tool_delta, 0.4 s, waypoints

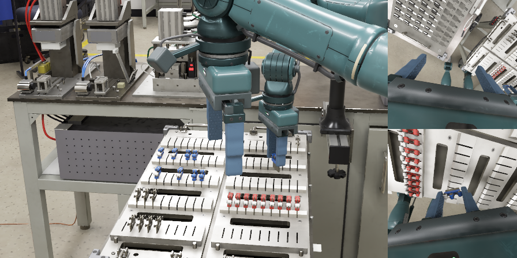R 173 549 1218, 0 100 0, -28 0 96, 39. L 33 314 730, 0 100 0, -16 0 99, 110. Base. Camera 1432, -1 37 93, 100 2 0

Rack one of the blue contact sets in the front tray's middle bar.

R469478521500499551461 L500500500 B500500500
